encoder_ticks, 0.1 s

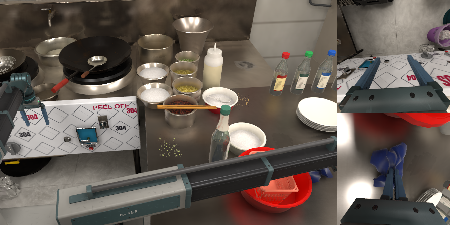R joints 81 218 218 26 -92 -4, 281 -972 19, 43 11 -90, 87 21 45, 3. L joints 2 105 139 0 -90 -2, 694 194 -5, 0 0 -100, 0 100 0, 80. Torso joints 544. Camera -369 -336 863, 78 -7 -63, -10 -100 0
2972,218,218,2348,1000,2001,3,2073,105,139,2048,1023,2023,80,544

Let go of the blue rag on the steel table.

2974,219,219,2346,999,2000,6,2073,105,139,2047,1023,2023,80,544
